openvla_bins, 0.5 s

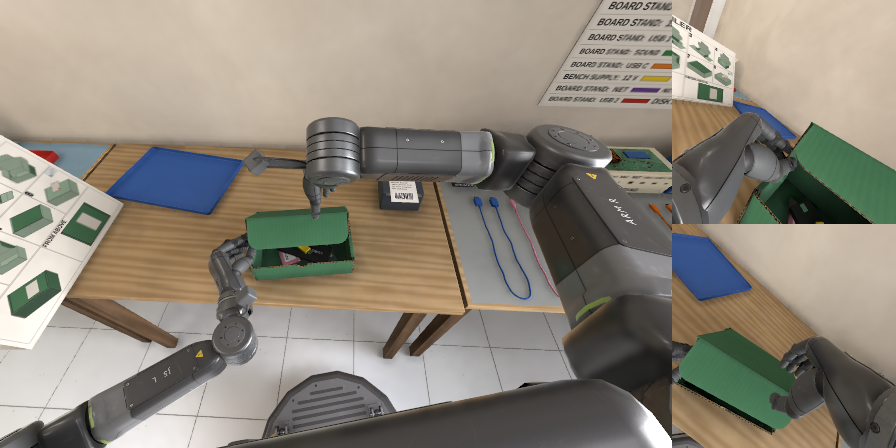R -45 -43 557, -7 65 76, -12 -76 64, 41, tips 15 19 124, 21 75 125, 4 76 125, -13 75 122, -27 78 110. L -203 39 622, 30 -55 78, 86 51 2, 1, tips 19 -35 125, 22 -54 127, 4 -49 124, -12 -46 121, -28 -49 109. Base. Head -9 51. Camera 1414, 0 -61 -79

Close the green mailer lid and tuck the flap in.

113 148 154 125 137 122 110 128 128 128 128 128 128 128 128 128 128 128 128 128 128 128 128 128 128 128 128 128 0 128 128 128 128 128 128 128 128 128 128 128 128 128 128 128 128 128 128 128 128
